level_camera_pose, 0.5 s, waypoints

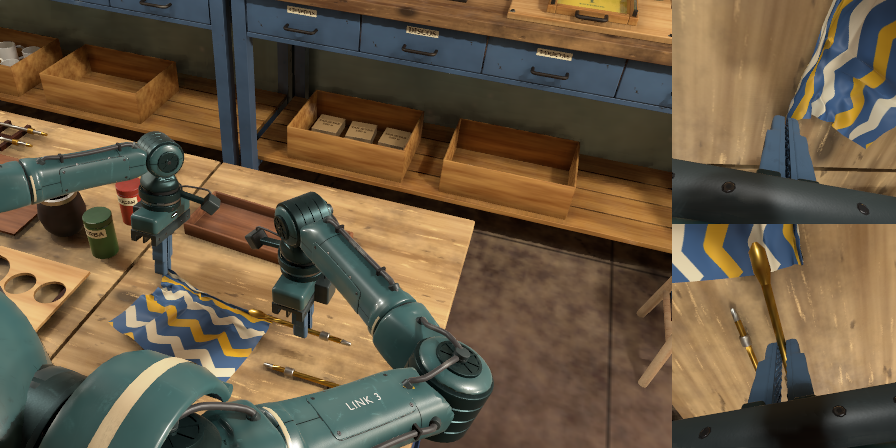R -22 755 678, 0 100 0, 37 -1 93, 7. L -271 792 840, -6 98 -19, -31 -20 -93, 2. Base. Camera 816, 2 63 77, 100 -4 0
R494689419500600500537499593007 L432698460494598481469480407002 B500500500

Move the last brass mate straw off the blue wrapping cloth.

R505694415501600500534500594007 L432698460494598481469480407000
